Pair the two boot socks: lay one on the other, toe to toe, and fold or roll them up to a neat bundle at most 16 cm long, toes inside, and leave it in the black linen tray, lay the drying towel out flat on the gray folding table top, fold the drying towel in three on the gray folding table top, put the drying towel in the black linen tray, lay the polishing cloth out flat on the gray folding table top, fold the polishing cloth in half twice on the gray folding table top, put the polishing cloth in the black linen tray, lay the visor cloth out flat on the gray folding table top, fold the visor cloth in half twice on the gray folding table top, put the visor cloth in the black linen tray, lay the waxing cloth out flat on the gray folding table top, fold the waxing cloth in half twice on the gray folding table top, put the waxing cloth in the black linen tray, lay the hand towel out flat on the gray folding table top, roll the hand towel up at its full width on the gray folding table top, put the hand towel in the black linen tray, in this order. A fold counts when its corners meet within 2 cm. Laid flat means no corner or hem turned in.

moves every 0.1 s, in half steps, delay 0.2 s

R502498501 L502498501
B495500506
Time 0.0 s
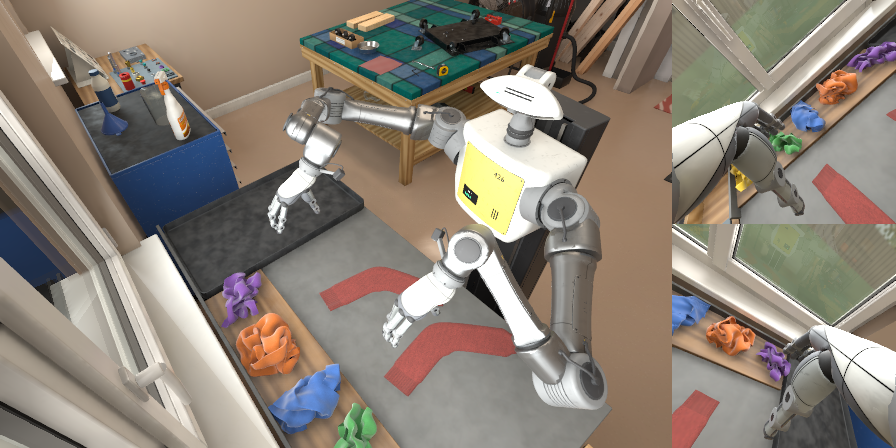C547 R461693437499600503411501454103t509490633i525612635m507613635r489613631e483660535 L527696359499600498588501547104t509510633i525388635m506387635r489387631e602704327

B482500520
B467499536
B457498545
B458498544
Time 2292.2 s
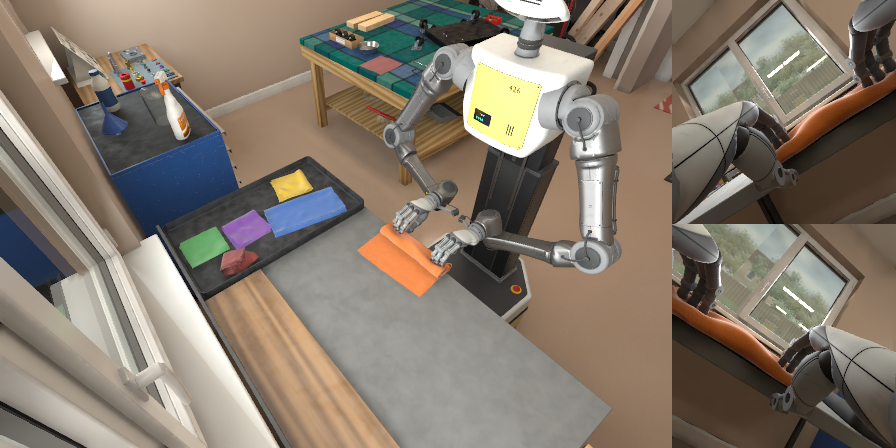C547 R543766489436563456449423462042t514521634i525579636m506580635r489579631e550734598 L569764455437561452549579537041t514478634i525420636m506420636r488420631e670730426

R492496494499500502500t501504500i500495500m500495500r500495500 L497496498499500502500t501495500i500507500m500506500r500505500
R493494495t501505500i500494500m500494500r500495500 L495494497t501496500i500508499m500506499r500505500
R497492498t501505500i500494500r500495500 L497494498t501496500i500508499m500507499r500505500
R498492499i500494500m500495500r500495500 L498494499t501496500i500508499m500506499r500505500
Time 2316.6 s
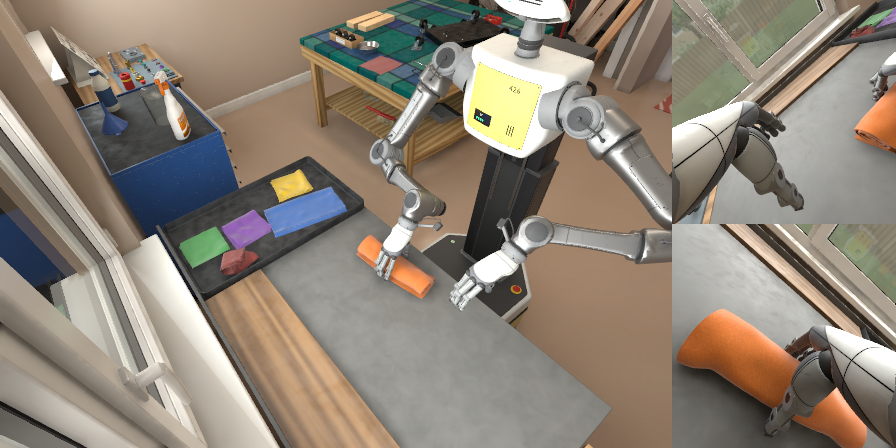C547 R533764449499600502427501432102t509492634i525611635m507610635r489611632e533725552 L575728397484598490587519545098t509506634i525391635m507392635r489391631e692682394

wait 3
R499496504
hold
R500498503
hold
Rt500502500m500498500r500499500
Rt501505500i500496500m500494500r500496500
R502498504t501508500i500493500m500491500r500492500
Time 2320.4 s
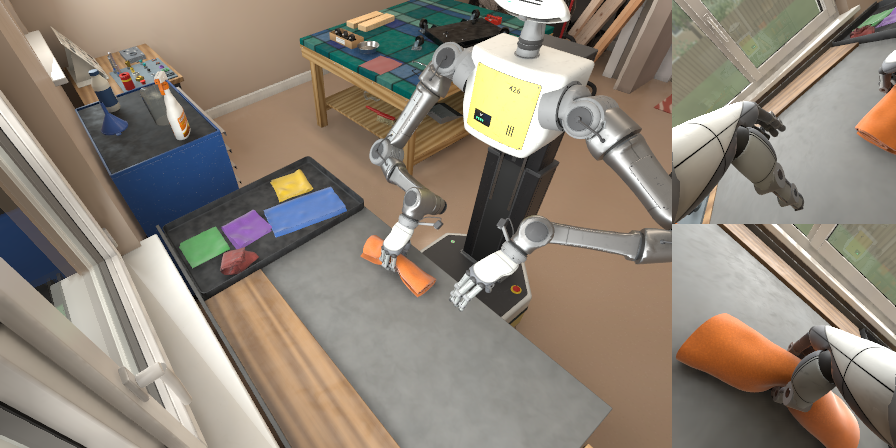C547 R533763449499600502427501432021t515531634i525568635m506568635r489564632e533725553 L575728397484598490587519545098t509506634i525391635m507392635r489391631e692682394

R497474500i500499500e489488492
R497472500t500501500
R497470500
R499472502500498500500
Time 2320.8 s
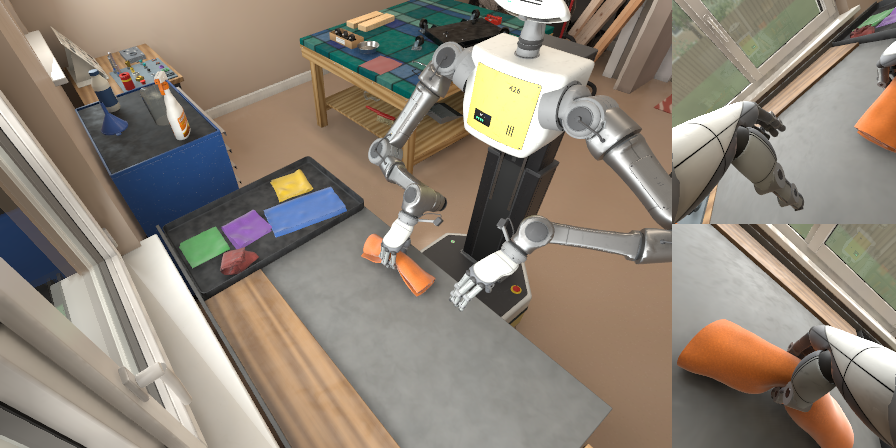C547 R532758449499600502427500432021t515530634i525568636m506568635r489564632e531724552 L575728397484598490587519545098t509506634i525391635m507392635r489391631e692682394

R499472502
R496472502500498500500
R496472502500498500500
R495472504500496500500
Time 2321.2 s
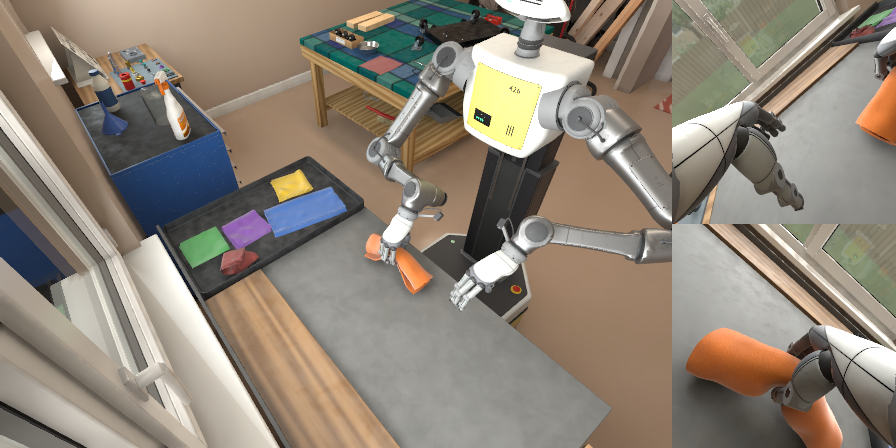C547 R532753449499600502427500431022t515530634i525568636m506568635r489563632e530722551 L575728397484598490587519545098t509506634i525391635m507392635r489391631e692682394

R495474504
R495480504
R496486502
hold
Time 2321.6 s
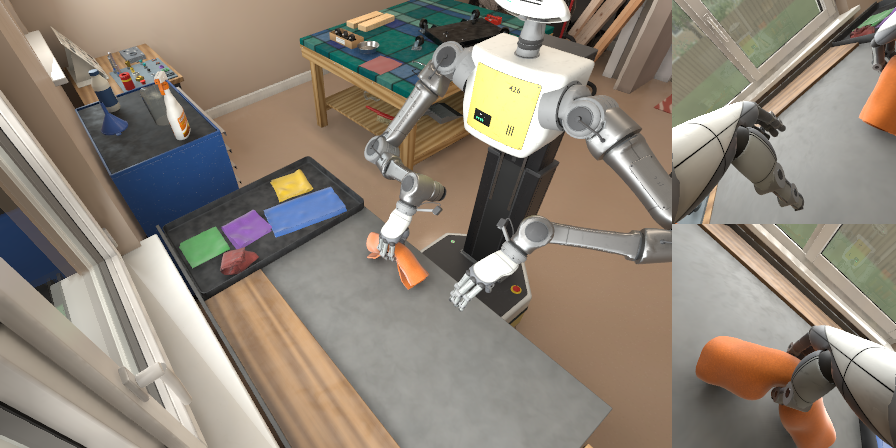C547 R531748449499600502429501430022t515530634i525568636m506568635r489563632e528720550 L575728397484598490587519545098t509506634i525391635m507392635r489391631e692682394

hold
hold
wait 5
R500492503500498500500t500503499i500498499
R498486503500494500500t501508499i499496499m500498500
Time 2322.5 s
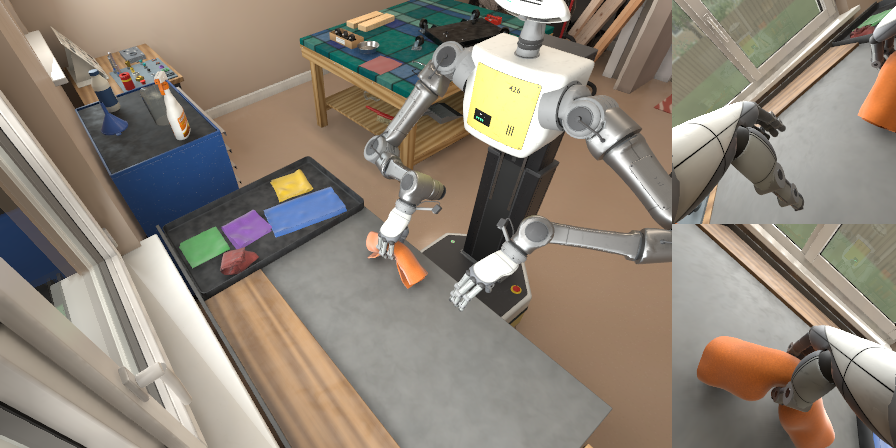C547 R530747449499600502429501430022t515530634i525568636m506568635r489563632e527720550 L575728397484598490587519545098t509506634i525391635m507392635r489391631e692682394

R495480504500492500500t501509498i499495499e482486502
R492476504500492500500t501509498
R490474503500490500500t501508498i500495498m500497499r500498499
R490476503498486499500t500507498
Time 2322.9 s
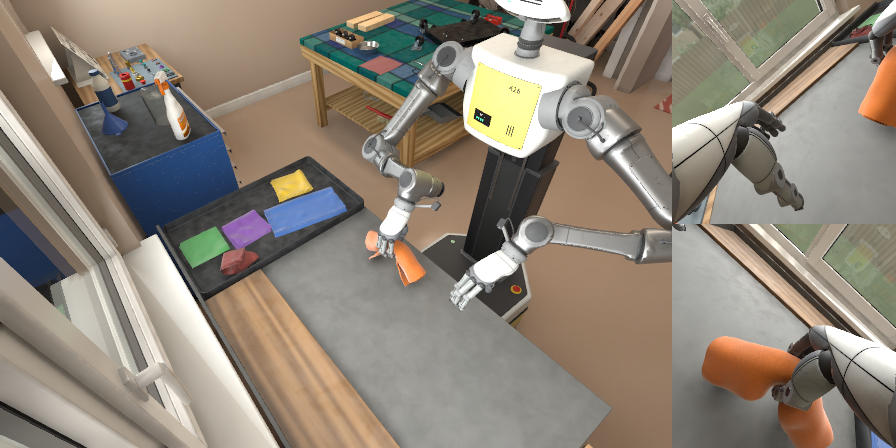C547 R529744449498600502432501427017t516533634i524566635m506568635r489563632e525718550 L575728397484598490587519545098t509506634i525391635m507392635r489391631e692682394

R489476505498484499500t500507498
R487478505500484500500t500507498
R487478505500484500500t500507498
R485480504500484500500t500506498
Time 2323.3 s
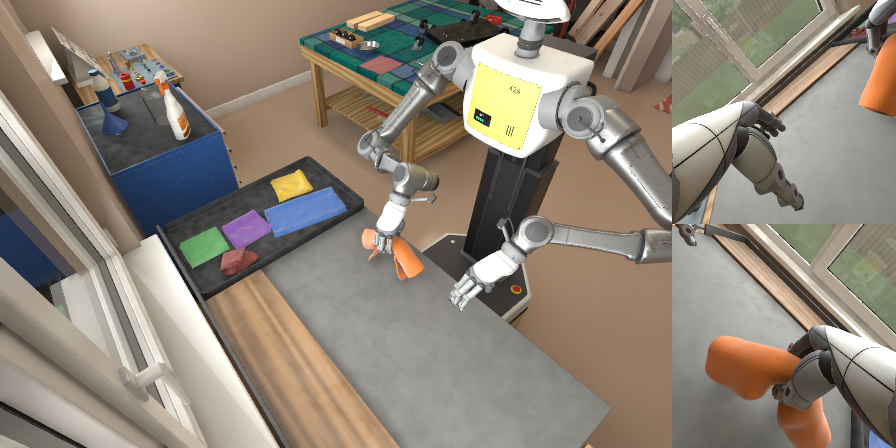C547 R527739449498600502439501421015t516534633i525566635m506567635r489563632e521715551 L575728397484598490587519545098t509506634i525391635m507392635r489391631e692682394

R484480506500482500500t500506499
R483482507500482500500t500506499
R480484508498484499500t500506499
R480486508498484499500t500506498
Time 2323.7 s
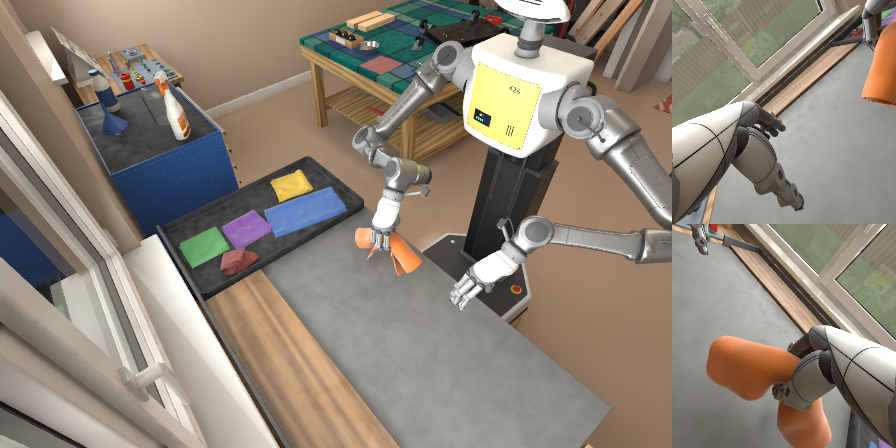C547 R524735450498600502450501414015t516534633i525566635m506567635r489562631e517711553 L575728397484598490587519545098t509506634i525391635m507392635r489391631e692682394

R483488507500486500500t500506498
R488490506500490500500t500506498
R494492505t500506499
R498494503t500506499
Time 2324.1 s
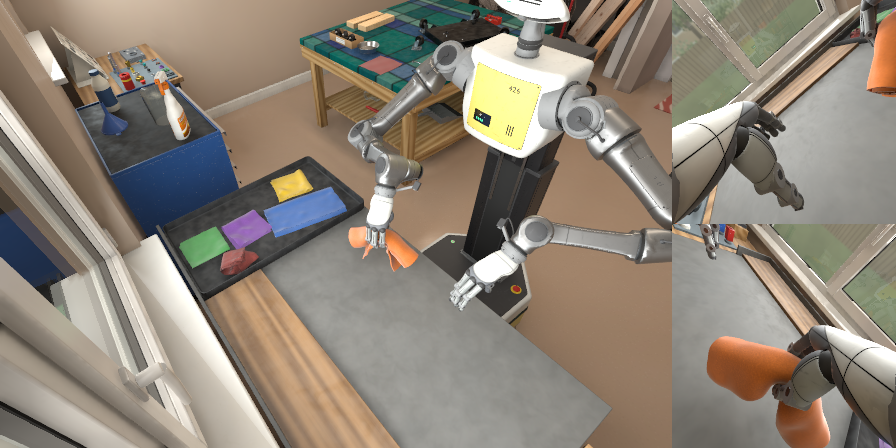C547 R520733451498600502459501409015t516535633i525565635m506567635r489562631e513708557 L575728397484598490587519545098t509506634i525391635m507392635r489391631e692682394

Rt500506499
Rt500506498
Rt500506498
Rt500506498
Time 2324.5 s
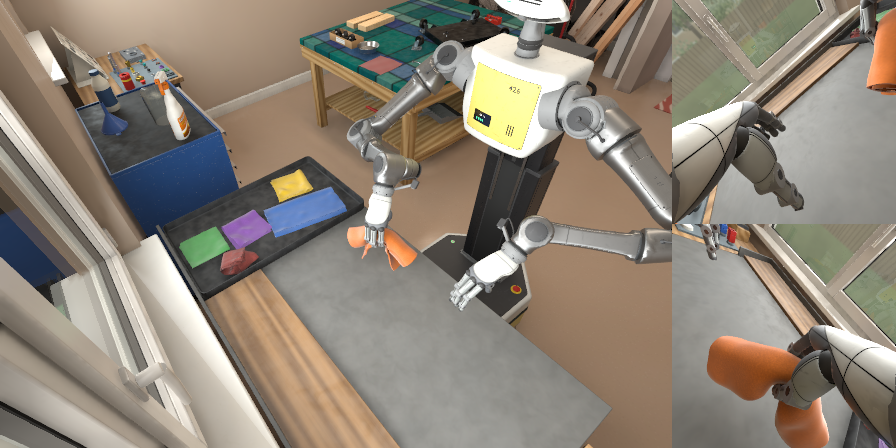C547 R519732451498600502460501408015t516535634i525565635m506567635r489562631e512707557 L575728397484598490587519545098t509506634i525391635m507392635r489391631e692682394

Rt500506499
Rt500506499
Rt500506499
Rt500506498
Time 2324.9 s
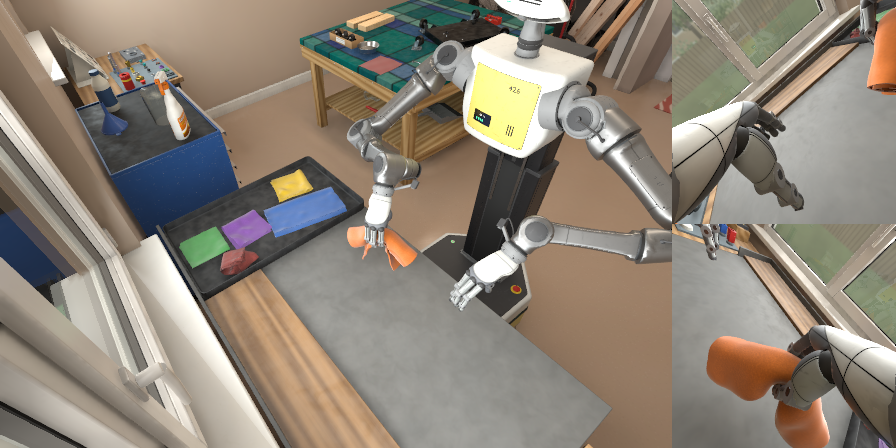C547 R519732451498600502460501408015t516535634i525565635m506567635r489562631e512707557 L575728397484598490587519545098t509506634i525391635m507392635r489391631e692682394

Rt500506498
Rt500506498
Rt500506498
R500498503500498500500t500506499
R493494510500494500500t500506499
R483490517500490500500t500506499
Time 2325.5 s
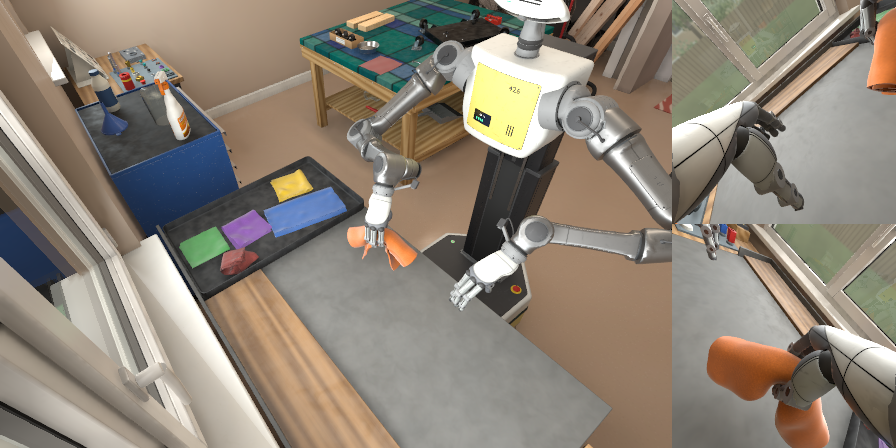C547 R519732451498600502460501408015t516535633i525565635m506567635r489562631e512707557 L575728397484598490587519545098t509506634i525391635m507392635r489391631e692682394

R471484528500486500500t500506498e474472533
R459480537500482500500t500506498
R454478541498478499500t500506498
R456480542498478499500t500506499
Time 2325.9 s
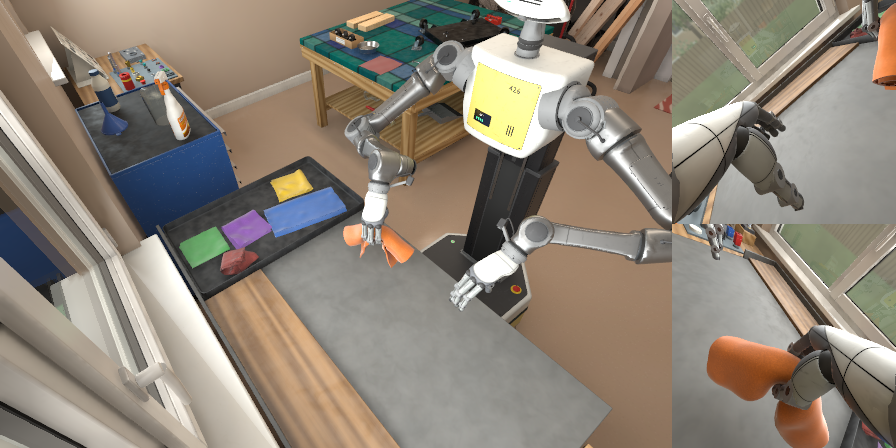C547 R516731454498600502466501406015t516535634i525565635m506567635r489562631e509704561 L575728397484598490587519545098t509506634i525391635m507392635r489391631e692682394

R457482543500478500500t500506499
R456482542500478500500t500506499
R456486542501480498500t500506498
R454486541501480498500t500506498i499495499
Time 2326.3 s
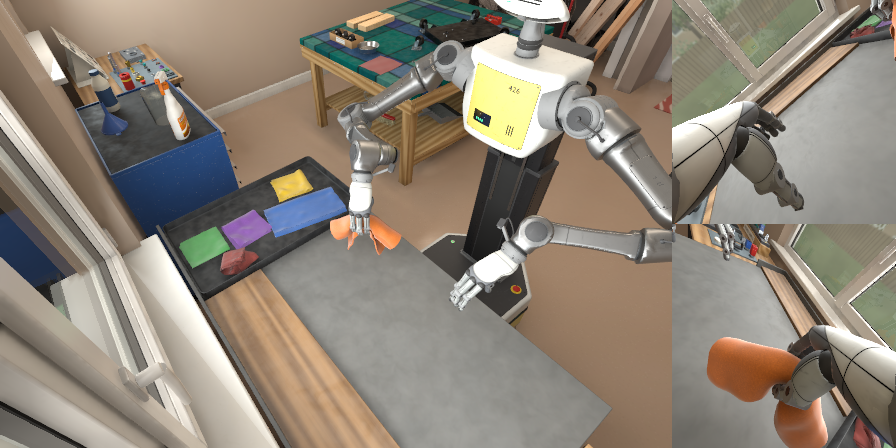C547 R506727462497600501481500402015t516535634i525565635m506567635r489562631e504696572 L575728397484598490587519544098t509506634i525391635m507392635r489391631e693682394

R456488542500478500500t500506498r500499500
R456490542500478500500t500506498
R459492542500480500500t500506498i500496499
R459494542500480500500t500506498
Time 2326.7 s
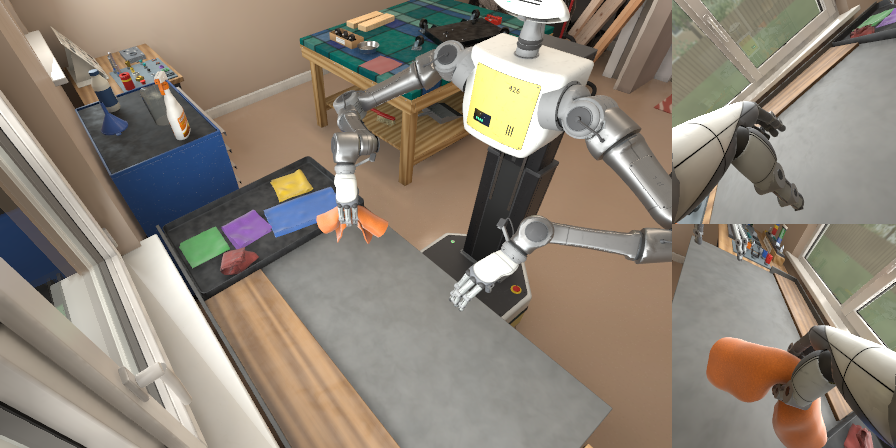C547 R496725470497600501497501400014t516535633i524565635m506567635r489562631e500689581 L575728397484598490587519545098t509506634i525391635m507392635r489391631e693682394

R459496542500482500500t500506499
R457498543501484498500t500506499
R457500543501484498500t500506499
R457498543500484500500t500506498
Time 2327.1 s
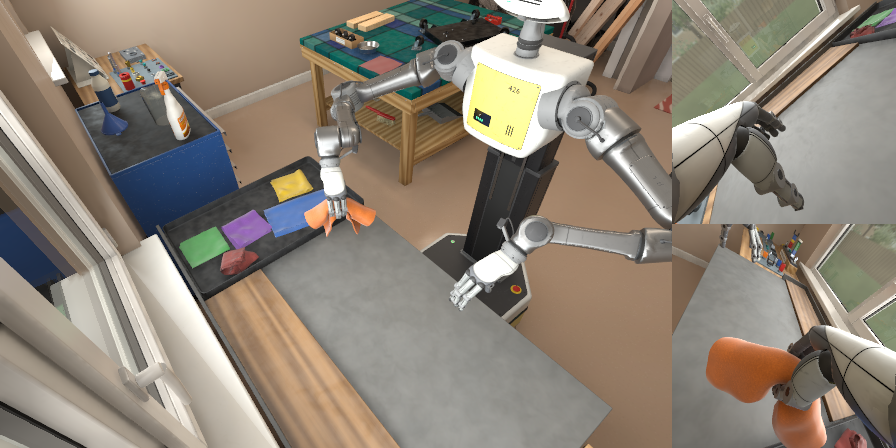C547 R486724479497600500512500401014t516535633i525565635m506567635r489562631e498683588 L575728397484598490587519544098t509506634i525391635m507392635r489391631e693682394

R457496543500484500500t500506498r500499500
R457496543500484500500t500506498
R456496542500484500500t500506499
R457498543500484500500t500506499
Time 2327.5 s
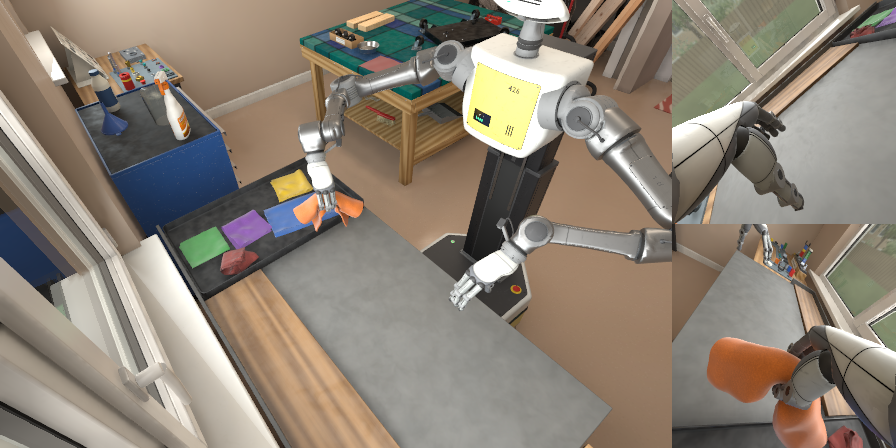C547 R477724488498600500523500403014t516535633i525565635m506567635r489562632e498678593 L575728397484598490587519544098t509506634i525391635m507392635r489391631e693682394

R459500542500484500500t500506499
R459500542502484501500t500506498m500497499
R457498543503484500500t500505498
R456496545503484500500t500504499m500498500
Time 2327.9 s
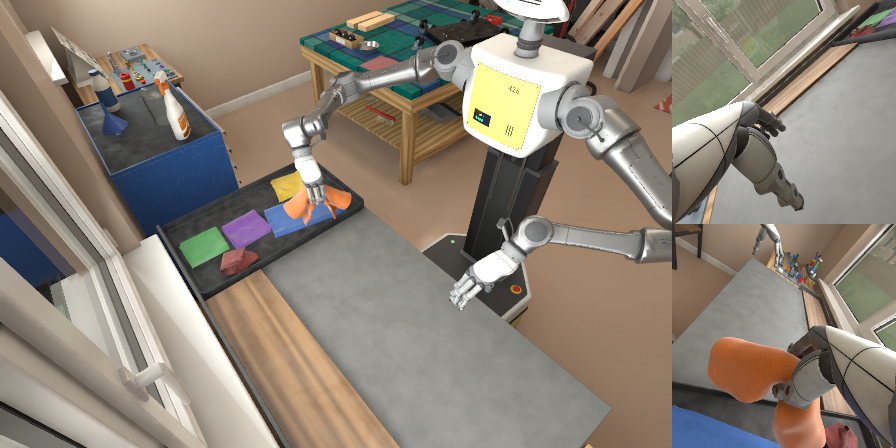C547 R467724496498600499535500406014t516536634i525565635m506567635r489561632e497676595 L575728397484598490587519544098t509506634i525391635m507392635r489391631e693682394

R457496543500484500500
R459498542500484500500t500506499m500498500
R460500543502484501500t500506498
R460498543502484501500t500505499r500499500
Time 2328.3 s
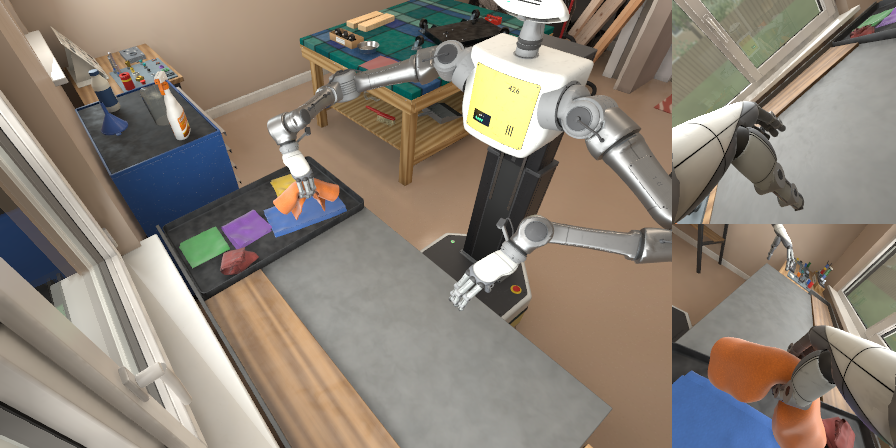C547 R458724505498600499545500411014t516535634i525565635m506566635r489561632e497674594 L575728397484598490587519544098t509506634i525391635m507392635r489391631e693682394

R466498538502486501500t500503499i500497499
R478496528502490501500t500502500i500498500
R489498516m500499499
Rt500502500
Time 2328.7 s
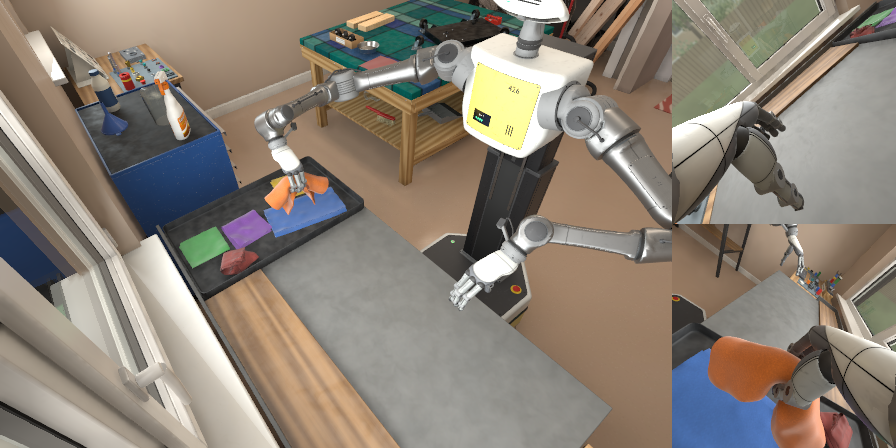C547 R449724514498600498555500417014t516535634i525565635m506566636r489561632e495672591 L575728397484598490587519544098t509506634i525391635m507392635r489391631e693682394

Rr500499499
Rt500502500
hold
Rt500502500i500498500m500499500r500499500
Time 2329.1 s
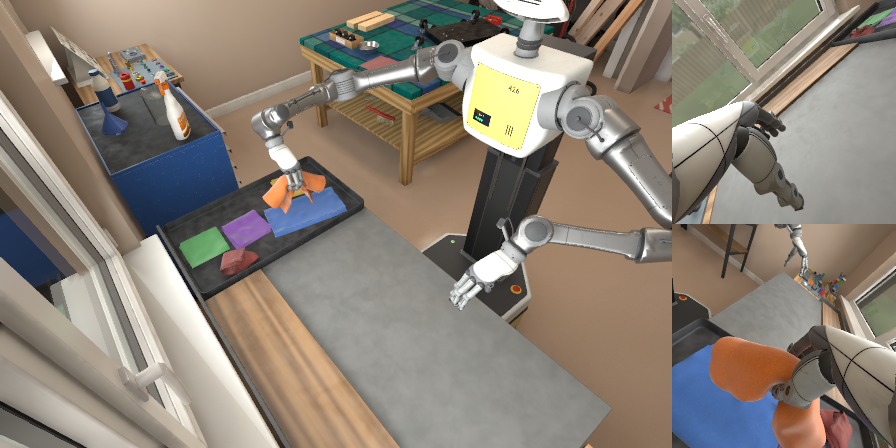C547 R447724515498600499557501418015t516534634i525565635m506566635r489561632e495672590 L575728397484598490587519544098t509506634i525391635m507392635r489391631e693682394

hold
R504498501m500498500
Rr500498500
hold
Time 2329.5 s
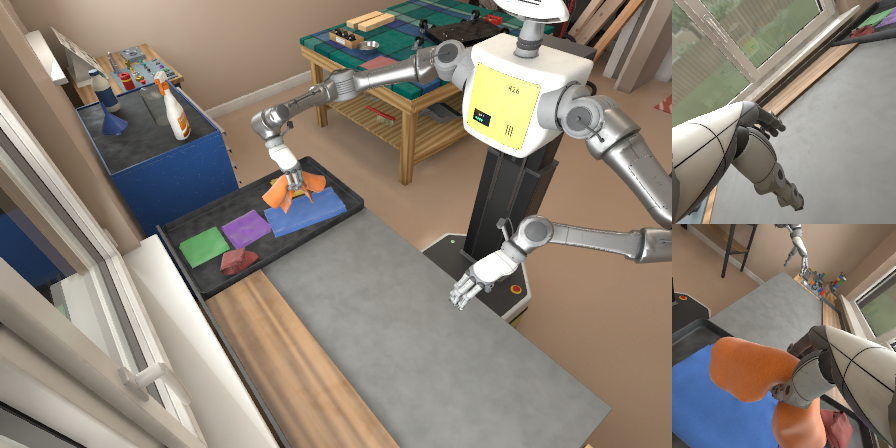C547 R447724515498600499557501418016t516533635i525565636m506566635r489560631e495672590 L575728397484598490587519544098t509506634i525391635m507392635r489391631e693682394

R502496501
hold
hold
B504496500
B511488500
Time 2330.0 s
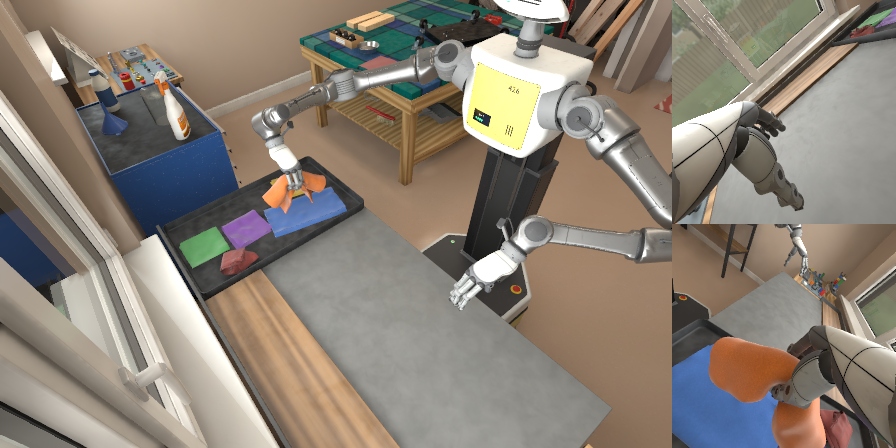C547 R447724515498600499557501418016t516533635i525565636m506565636r489559632e495672591 L575728397484598490587519544098t509506634i525391635m507392635r489391631e693682394

B520478500
B528470501
B535463501
B540457500
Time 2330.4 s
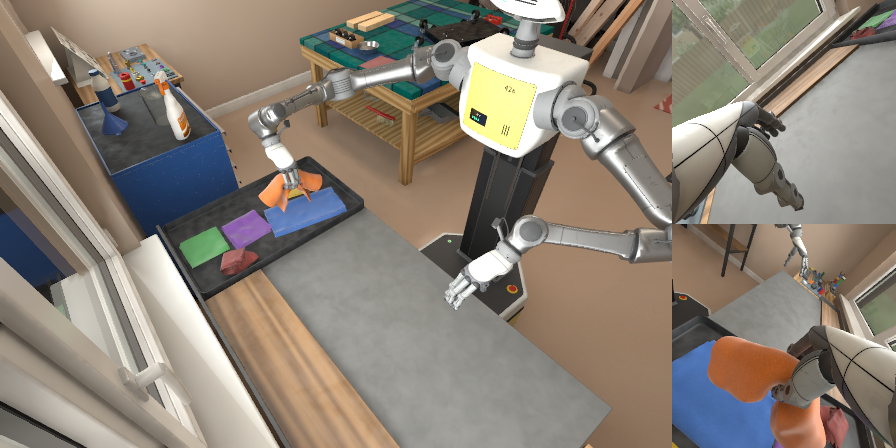C547 R442723516497600499557501418016t516533635i525565636m506565636r489559632e489672591 L570728398483598490587519545098t509506634i525391635m507392635r489391631e686682395

B543453500
B544452501
B544452501
B542455500
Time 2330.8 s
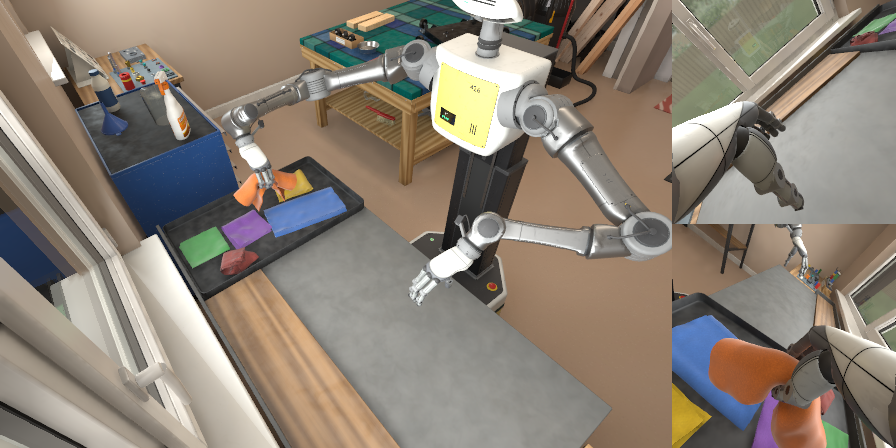C547 R417724521497600499557501418016t516533635i525565636m506565636r489559632e465672596 L545728402484598490587519545098t509506634i525391635m507392635r489391631e663682400

B539459500
B533465500
L506498499502500501500 B526472501
L507498500 B517481500
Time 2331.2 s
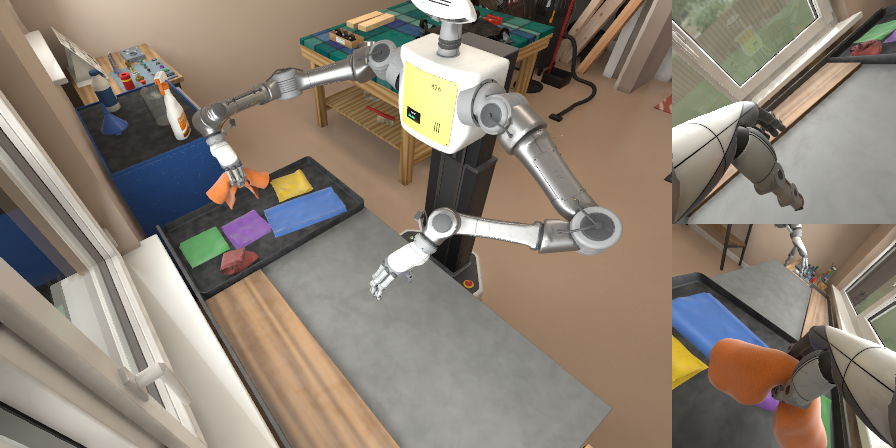C547 R391724526498600499557501418016t516533635i525565636m506565636r489559632e440672601 L519728408484598490587519545098t509506634i525391635m507392635r489391631e638682405

Ri500498499 B509490500
hold
hold
hold
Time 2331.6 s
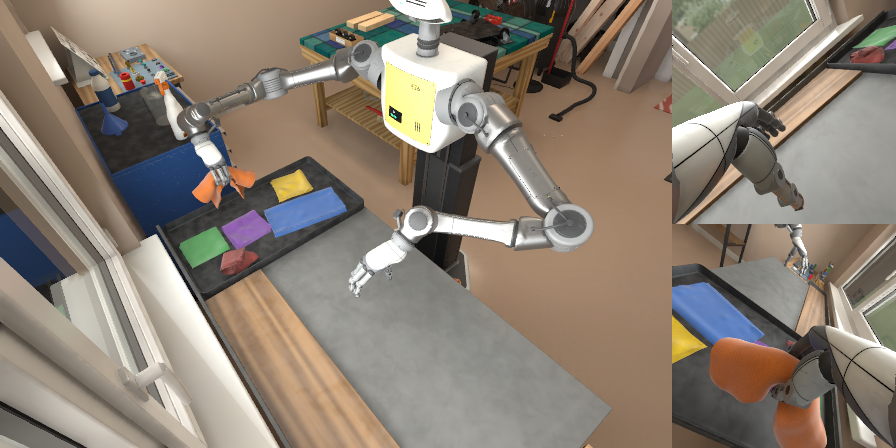C547 R380724528498600499557501418016t516533635i525565636m506565636r489559632e428672604 L508727410484598490587519545098t509506634i525391635m507392635r489391631e627681408

hold
hold
hold
hold
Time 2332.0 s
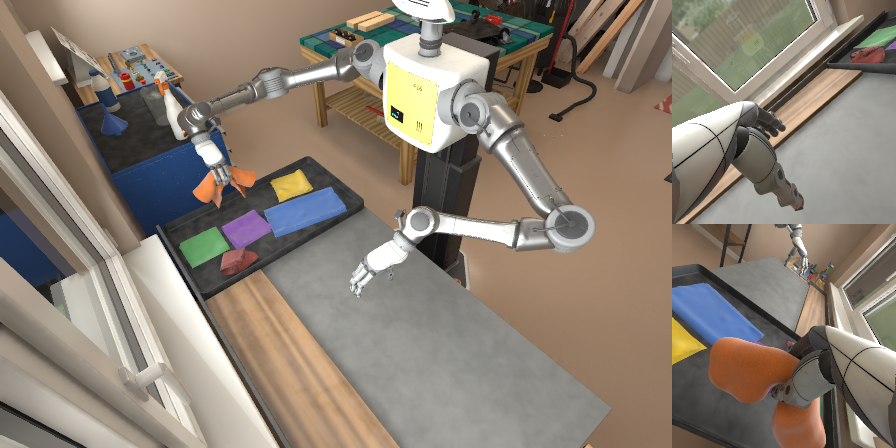C547 R380724528497600499557501418016t516533635i525565636m506565636r489559632e428672603 L509728410483598491587519545098t509506634i525391635m507392635r489391631e626682407

hold
hold
hold
hold
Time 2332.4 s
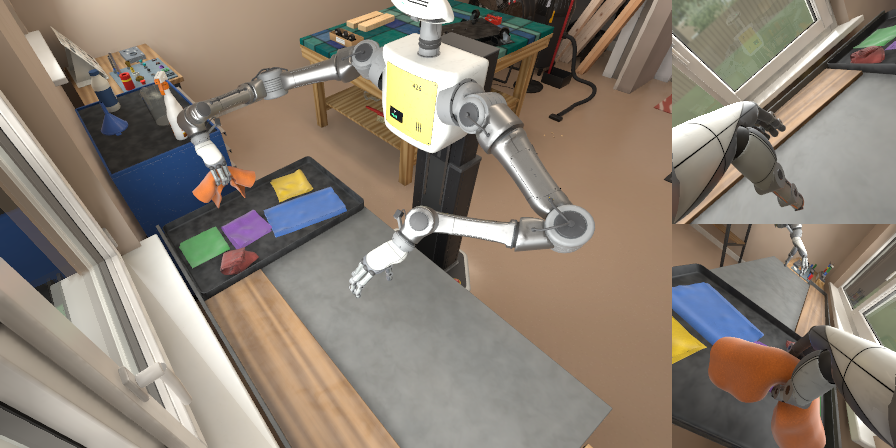C547 R380724528497600499557501418016t516533635i525565636m506565636r489559632e428672603 L508728410483598491587519545098t509506634i525391635m507392635r489391631e626682408

hold
hold
R498508499501498498500
R493520495502498497500
R491532491503496495500
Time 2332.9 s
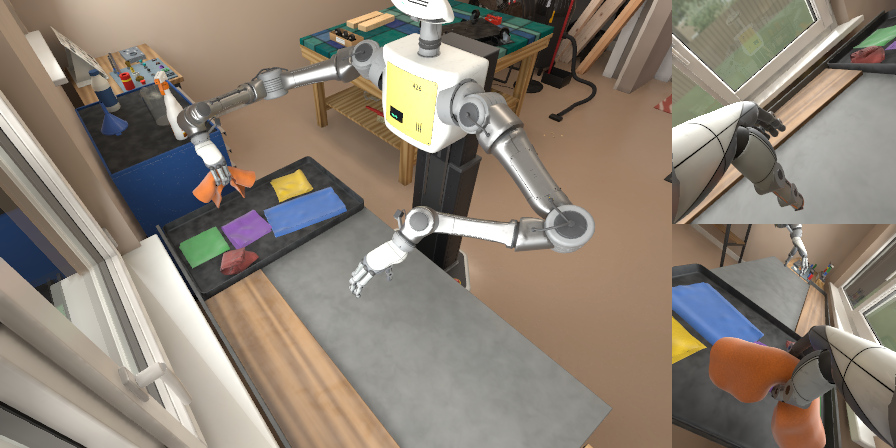C547 R380724528498600499557501418016t516533635i525565636m506565636r489559632e428672603 L508728410483598491587519545098t509506634i525391635m507392635r489391631e626682407

R491538491503496495500
R495536494505494493500m500498500
R500530497505494493500
R503526500503496495500
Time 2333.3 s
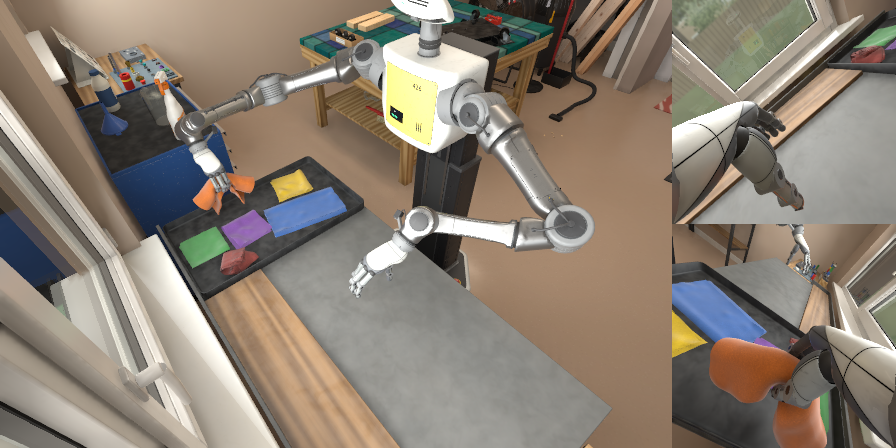C547 R378732526502600502559500419016t516533635i525565636m506565636r489559632e427674595 L508728410484598491587519545098t509506634i525391635m507392635r489391631e626682407

R507522505504498498500
R511516512503498500500
R515512518
R516512519500498500500
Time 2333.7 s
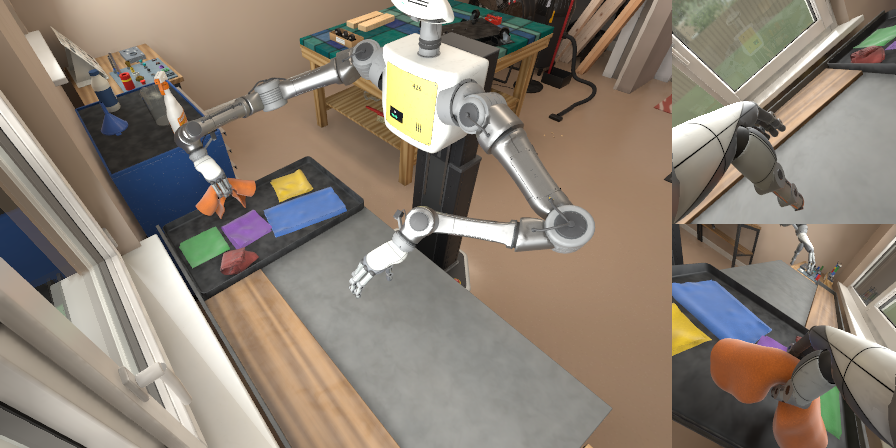C547 R379737526505600505561500421016t516533635i525565635m506565636r489559632e427676589 L508728410483598491587519545098t509506634i525391635m507392635r489391631e626682407

R517512517501498498500
R518512515
R518510515
R520506517
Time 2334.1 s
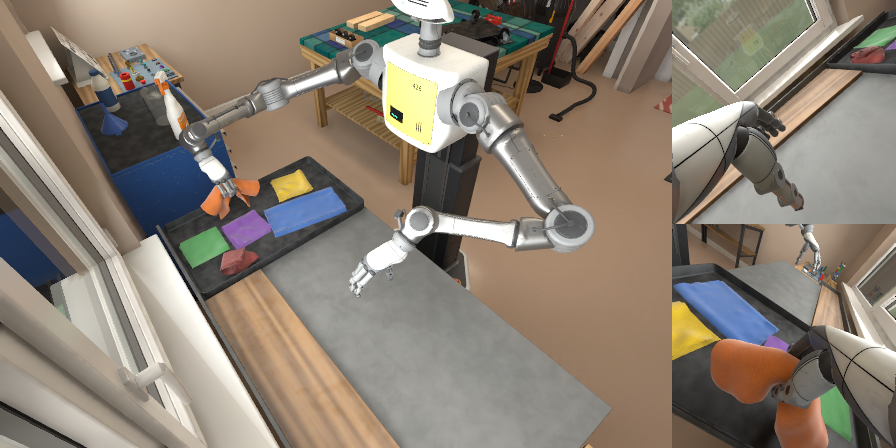C547 R382740530506600505562501422016t516533635i525564635m506565636r489559632e428678593 L508728410483598491587519545098t509506634i525391635m507392635r489391631e626682408

R519506518
R517504514
R513504509
hold
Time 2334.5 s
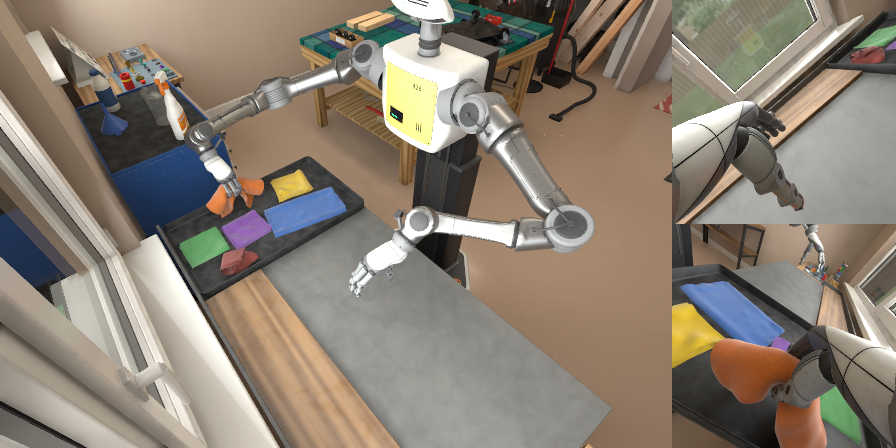C547 R385742533506600506562501422016t516533635i525564635m506565636r489559632e430680599 L508728410483598491587519545098t509506634i525391635m507392635r489391631e626682407

R505500503
hold
hold
hold
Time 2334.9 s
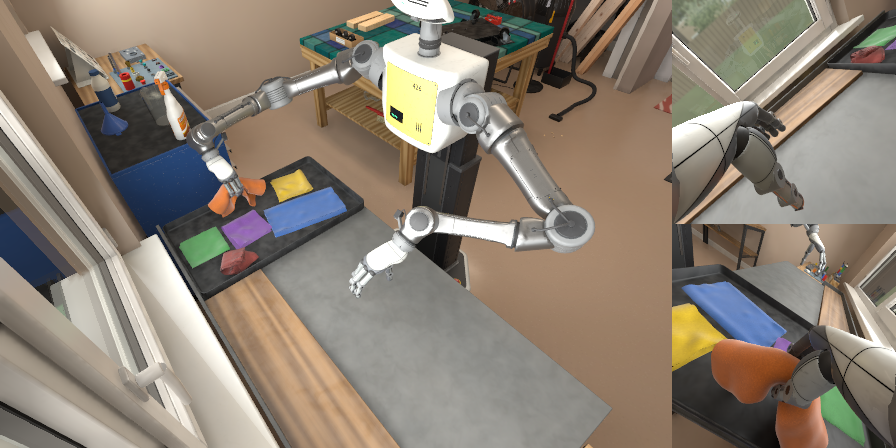C547 R386743534506600505562501422016t516533635i525564635m506565636r489559632e430680601 L508728410484598491587519545098t509506634i525391635m507392635r489391631e626682407

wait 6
R498500499499500502500
R493502495498500503500
R489504495497500505500
R489508495497500505500
R491510496497500505500
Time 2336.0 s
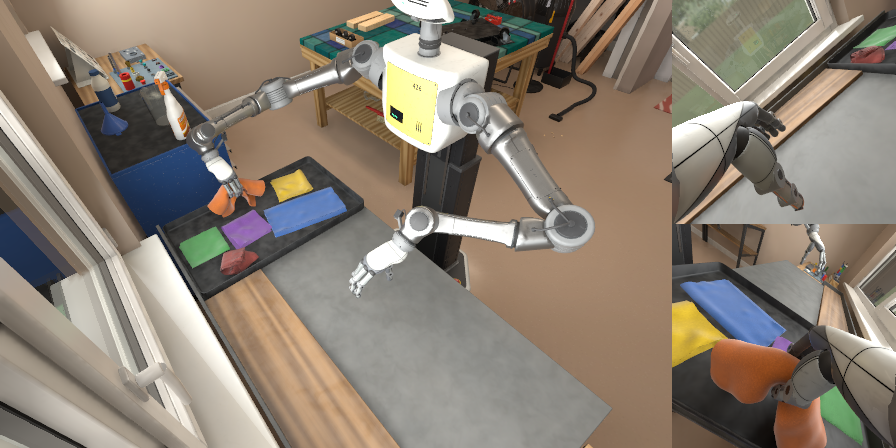C547 R385744533505600504562500422016t516533635i525564635m506565636r489559632e430681601 L508728410483598491587519545098t509506634i525391635m507392635r489391631e626682407

R491512496495498507500
R490516497495500507500
R491518499495500507500
R496518499497500505500
